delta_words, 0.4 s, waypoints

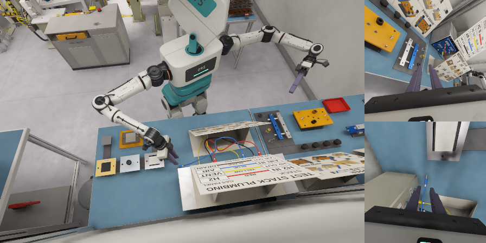R -47 956 246, 41 88 -23, 5 24 97, 30. L 679 835 649, -40 61 -68, -52 -77 -37, 24. Base. Camera 1060, -1 89 46, 100 1 0

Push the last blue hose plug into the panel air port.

R right 29 down 79 near 20 tipnear 1 cw 1 tipleft 1 L right 0 B500500500
